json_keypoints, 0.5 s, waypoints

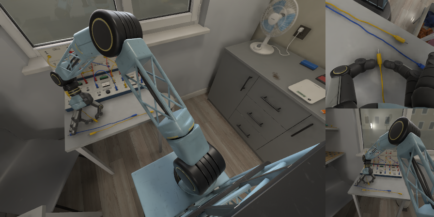R 575 336 7, -49 -12 -86, -37 92 9, 18, tips 0 -22 157, 30 125 156, 0 19 160, -30 125 157. Base. Camera 6 170 693, 53 -27 -80, -46 -89 0
{"arm": {"points": [634.0, 349.6, 110.8, 581.7, 318.1, 5.7, 567.5, 353.1, 9.2], "thumb": [0.0, -21.9, 157.1], "index": [30.3, 125.3, 156.4], "middle": [0.0, 19.3, 159.9], "ring": [-30.3, 125.1, 156.6]}, "base": [0.0, 0.0, 0.000]}

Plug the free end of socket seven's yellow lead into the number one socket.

{"arm": {"points": [635.0, 351.3, 109.8, 580.8, 325.1, 5.1, 570.7, 350.0, 7.6], "thumb": [0.0, -16.4, 157.4], "index": [30.3, 125.2, 156.5], "middle": [0.0, 12.4, 160.0], "ring": [-30.3, 125.2, 156.9]}, "base": [0.1, 0.0, 0.000]}
